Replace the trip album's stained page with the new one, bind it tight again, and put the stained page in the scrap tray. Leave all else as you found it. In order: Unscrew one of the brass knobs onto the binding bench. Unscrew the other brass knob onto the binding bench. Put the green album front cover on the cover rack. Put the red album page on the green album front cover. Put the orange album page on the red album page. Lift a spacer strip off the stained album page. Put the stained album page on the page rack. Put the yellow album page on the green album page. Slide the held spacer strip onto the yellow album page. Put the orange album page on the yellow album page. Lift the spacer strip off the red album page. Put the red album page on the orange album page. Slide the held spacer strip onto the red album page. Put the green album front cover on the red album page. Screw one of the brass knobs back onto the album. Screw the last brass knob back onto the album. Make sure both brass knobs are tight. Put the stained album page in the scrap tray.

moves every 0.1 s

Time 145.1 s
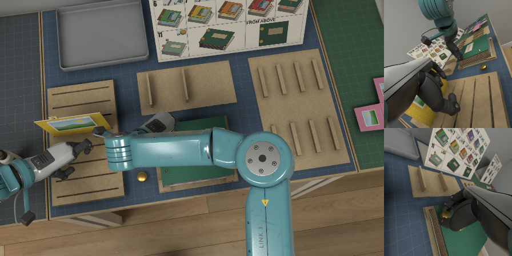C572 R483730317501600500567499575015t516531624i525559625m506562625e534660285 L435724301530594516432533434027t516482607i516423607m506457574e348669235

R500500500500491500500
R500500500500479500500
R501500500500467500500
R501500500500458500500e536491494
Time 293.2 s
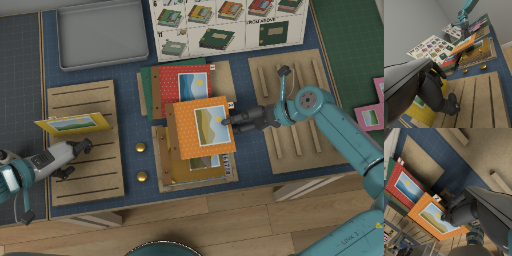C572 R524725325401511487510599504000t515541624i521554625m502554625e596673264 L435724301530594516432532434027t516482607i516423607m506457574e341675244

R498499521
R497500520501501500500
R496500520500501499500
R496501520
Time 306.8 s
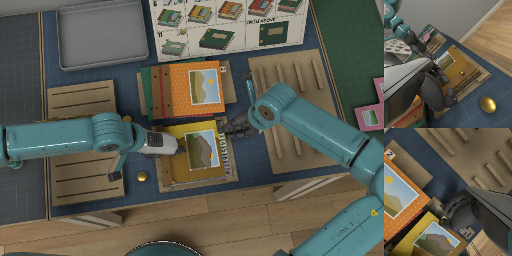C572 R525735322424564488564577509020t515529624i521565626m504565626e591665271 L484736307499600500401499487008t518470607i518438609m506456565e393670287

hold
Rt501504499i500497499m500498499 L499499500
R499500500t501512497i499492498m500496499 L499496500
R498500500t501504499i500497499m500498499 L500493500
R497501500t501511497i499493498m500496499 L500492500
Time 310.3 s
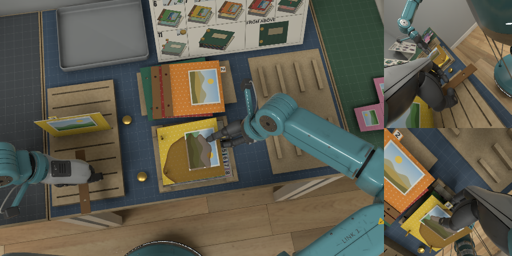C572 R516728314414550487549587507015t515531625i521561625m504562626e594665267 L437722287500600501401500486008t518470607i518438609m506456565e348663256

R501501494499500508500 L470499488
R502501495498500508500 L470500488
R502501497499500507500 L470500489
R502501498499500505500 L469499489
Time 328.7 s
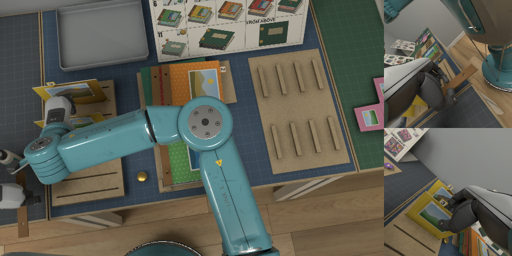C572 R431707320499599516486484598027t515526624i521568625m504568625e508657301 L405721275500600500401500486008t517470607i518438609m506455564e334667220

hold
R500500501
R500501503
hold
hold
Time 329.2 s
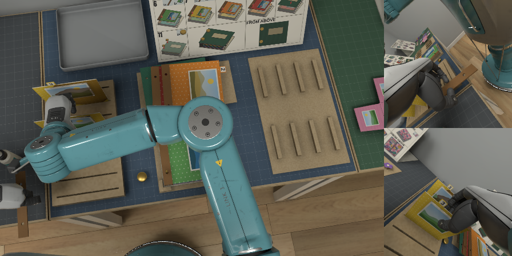C572 R431707321499599516486484598027t515526624i521568625m504568625e508658301 L405721275500600501401500486008t517470607i518438609m506455564e334667220

hold
Rt500504500i500496500m500495500
hold
Rt500504500i500496500m500495500
Rt500504500i500496500m500495500
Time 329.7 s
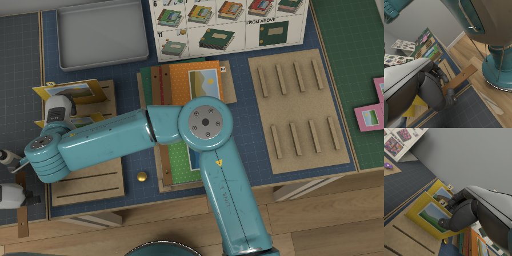C572 R431707321499599516486484598019t516530624i521564625m504563625e508658301 L405721275500600501401500486008t517470607i518438609m506455564e334667220

Ri500496500m500495500
Rt499503500i500496500m500495500
Rt499503500i500496500m500495500
Rt500504500i500496500m500495500
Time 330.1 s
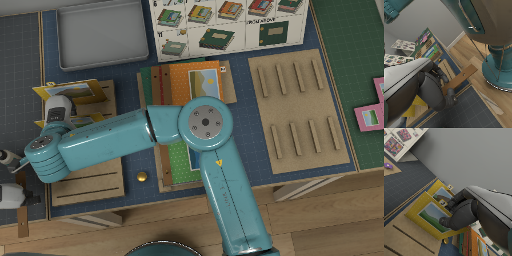C572 R431707321499599516486484598010t515533624i521559625m504557625e508658301 L405721275500600501401500486008t517470607i518438609m506455564e334667220

Rt500504500i500495500m500495500
Rt500504500i500495500m500495500
Rt500504500i500495500m500500499
Rt500499500i500496500m500498499
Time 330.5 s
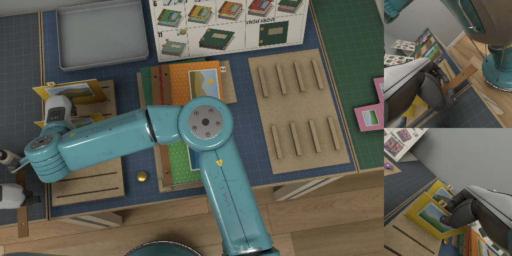C572 R431707321499599516486484598002t515536624i521554625m504553626e508657301 L405721275500600501401500486008t517470607i518438609m506455564e334667220

Rt502516494i499490495m501493496
Rt504531484i498481489m501487493
Rt506542475i498474484m501484491
Rt506540476
Rm501484491
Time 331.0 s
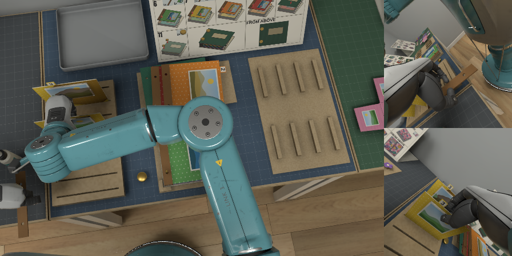C572 R431707321499599516486484598000t515540623i521552624m505553625e508658301 L405721275500600500401500486008t517470607i518438609m506455564e334667220

hold
Rt506538477
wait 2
R500496500
R499492500
R500488500
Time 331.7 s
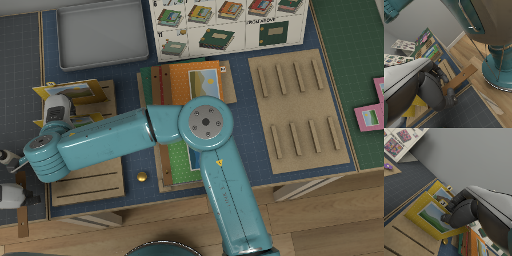C572 R431706321499599516486484598000t515540623i521552624m504553625e508657301 L405721275500600501401500486008t517470607i518438609m506455564e334667220

R500485499
R502481499
R505479500500501500500
R513479501498502502500
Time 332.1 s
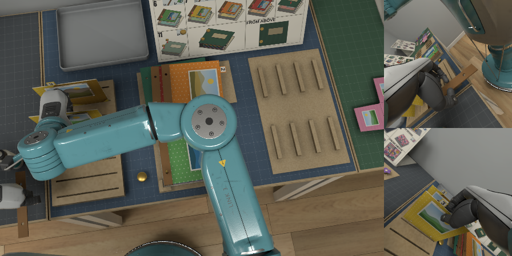C572 R432698321499599516486484598000t515540623i521552624m504552625e509653300 L405721275500600501401500486008t517470607i518438609m506455564e334667220

R522481502496503503500
R528484503495504503500
R529487503495504503500
R530490504496503503500
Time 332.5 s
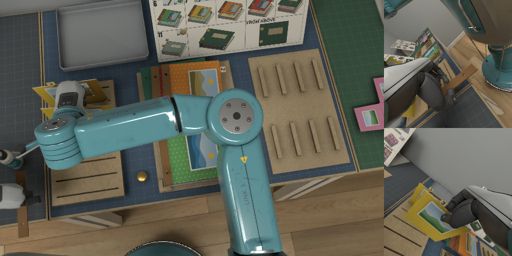C572 R442691321494599510492490599000t515540623i521552624m504552625e520652302 L405721275500600501401500486008t517470607i518438609m506455564e334667220

R531491505496503502500
R531493504496503502500
R531496504496503503500e531500499
R530498504495504504500
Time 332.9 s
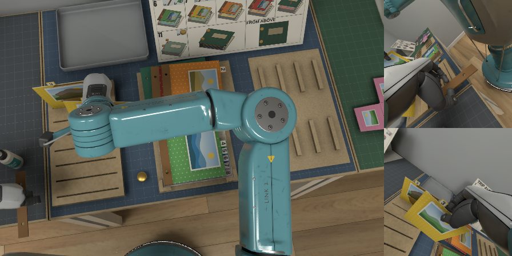C572 R455688323491599505496495600000t515540623i521552624m504552625e534652303 L405721275500600501401500486008t517470607i518438609m506455564e334667220

R530499504493506504500
R528500503491507505500
R526500503490508507500
R525500502490509508500
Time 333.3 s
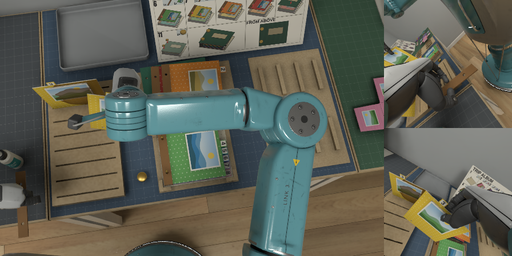C572 R467688324482598495506507600000t515540623i521552624m504552625e546655301 L405721275500600500401500486008t517470607i518438609m506455564e334667220

R525501502489509508500
R525501502489509507500
R524502501489509507500
R523502500490509508500e525506491
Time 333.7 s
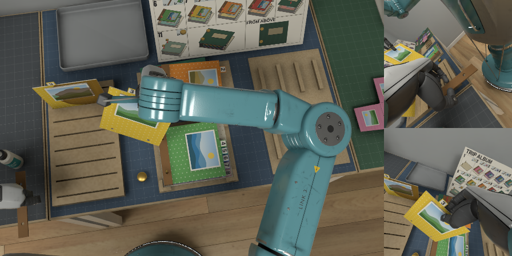C572 R477688324469594483518524596000t515540623i521552624m504552625e557659298 L405721275500600501401500486008t517470607i518438609m506455564e334667220

R522502500490508508500
R521502500489508507500
R521502499489509507500
R521503498489509508500
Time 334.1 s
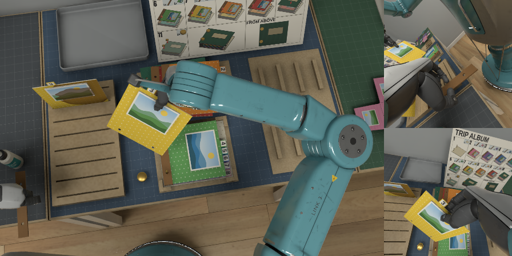C572 R486689323456586474526540588000t515540623i520552624m504552625e567663294 L405721275500600501401500486008t517470607i518438609m506455564e334667220

R521504498489509508500
R520504499489508508500
R518504498490508507500
R517505498490509507500
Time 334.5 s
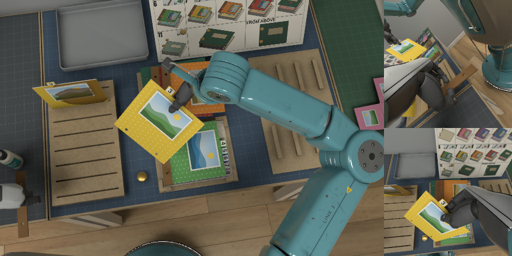C572 R494690322443575467530557577000t515540623i520552624m504552625e576667288 L405721275500600501401500486008t517470607i518438609m506455564e334667220

R517507497489509508500
R517509497489509508500
R517510497489508508500
R516510496490508507500
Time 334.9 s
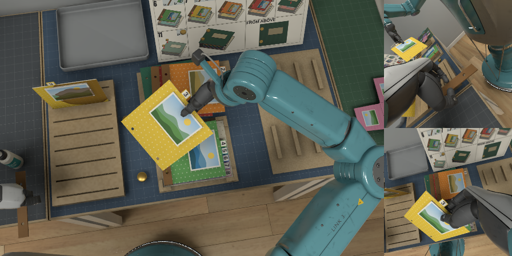C572 R500693320430562465532571562000t516540623i520552624m504552625e583670282 L405721275500600501401500486008t517470607i518438609m506455564e334667220

R516512495490509507500
R515514494489509508500
R515515495489509508500
R514516495489508508500
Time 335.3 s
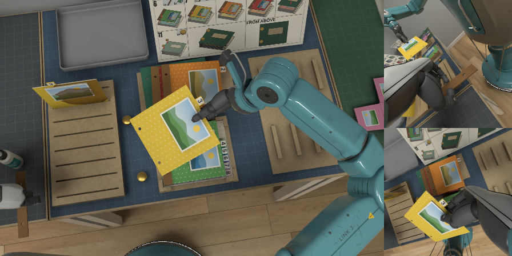C572 R506698318419548466530583546000t516540623i520552624m504552625e590674274 L405721275500600501401500486008t517470607i518438609m506455564e334667220

R513518494490508508500
R513519493490509508500
R513519493489509507500
R512519493489509507500
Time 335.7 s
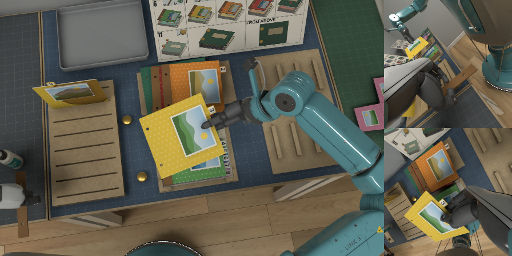C572 R512705316410533471525593529000t516540623i520552624m504552625e595676265 L405721275500600501401500486008t517470607i518438609m506455564e334667220

R511520493490509508500t504538477i498474485
R510524492490508508500
R508527492490507507500
R506526494492507506500
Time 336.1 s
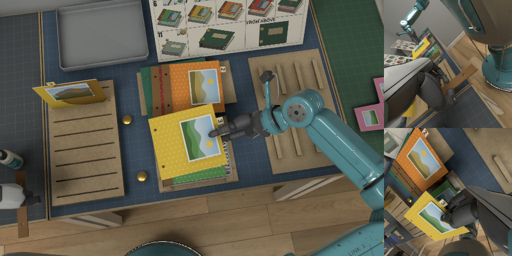C572 R516714313404518478516598512000t515540623i521552625m504552625e598677258 L405721275500600501401500486008t517470607i518438609m506455564e334667220

R505523495494506504500
R504520496495504503500
R502517497496503503500
R502513498497502502500
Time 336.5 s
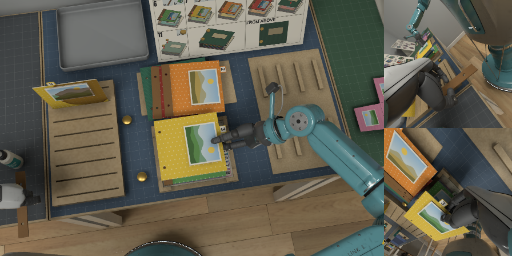C572 R517723311402511484511599503000t515540623i521552625m504552625e599678256 L405721275500600501401500486008t517470607i518438609m506455564e334667220

R502509498498502501500
R501504499499501501500
hold
hold
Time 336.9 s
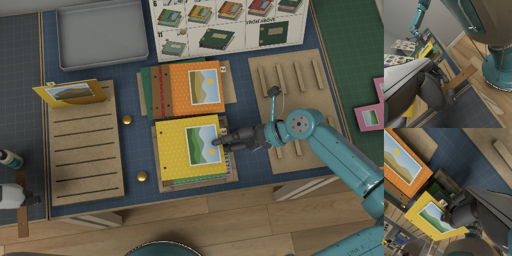C572 R518725311402510485509600501000t515540623i521552625m504552625e599679256 L405721275500600501401500486008t517470607i518438609m506455564e334667220

R500501500500500499500
R500502500501500498500
R501502499502499498500
R501502499502499498500
